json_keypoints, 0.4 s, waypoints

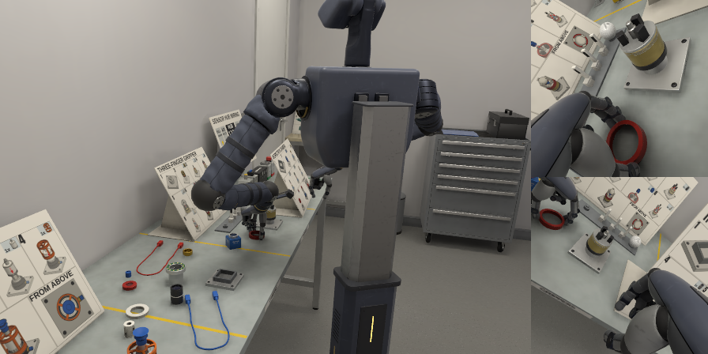R 432 -66 125, 1 0 -100, 53 85 1, 16, tips 15 25 124, 15 69 126, 7 43 74, -10 40 66, -21 39 60. L 351 210 16, 0 1 -100, -97 -25 0, 54, tips 15 -12 125, 24 -82 126, 6 -81 125, -10 -40 63, -21 -39 57. Base. Camera -1066 547 632, 93 -24 -26, -24 -97 2
{"right": {"points": [430.7, -66.5, 245.0, 422.0, -81.7, 124.9, 441.1, -51.0, 125.1], "thumb": [14.8, 24.9, 124.3], "index": [15.3, 68.6, 125.7], "middle": [6.6, 43.5, 74.0], "ring": [-9.8, 40.3, 66.1], "little": [-21.5, 39.2, 59.7]}, "left": {"points": [351.0, 209.2, 135.9, 315.0, 200.5, 15.9, 386.6, 219.2, 15.8], "thumb": [15.4, -12.4, 124.6], "index": [23.7, -81.8, 125.7], "middle": [6.5, -81.0, 125.5], "ring": [-9.6, -40.2, 63.2], "little": [-20.8, -39.1, 57.3]}, "base": [0.0, 0.0, 0.000]}

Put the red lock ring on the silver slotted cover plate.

{"right": {"points": [431.0, -66.3, 244.2, 422.5, -80.7, 124.0, 441.2, -50.6, 124.3], "thumb": [15.0, 25.5, 124.6], "index": [15.1, 68.0, 125.2], "middle": [6.6, 43.6, 74.2], "ring": [-9.8, 40.1, 66.0], "little": [-21.0, 39.2, 59.1]}, "left": {"points": [351.0, 209.2, 149.9, 322.0, 202.4, 29.9, 379.5, 217.3, 29.8], "thumb": [15.3, -26.9, 122.5], "index": [22.7, -72.8, 124.6], "middle": [6.5, -72.0, 123.5], "ring": [-9.6, -40.2, 58.5], "little": [-20.7, -39.9, 53.7]}}
